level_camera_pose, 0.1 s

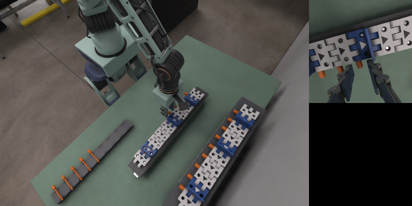R 11 620 292, 0 100 0, -66 0 -75, 30. Base. Camera 708, -7 88 47, 100 8 0
R503655323500600500434500425030 B500500500

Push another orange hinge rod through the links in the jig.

R496649323500600500434500425030
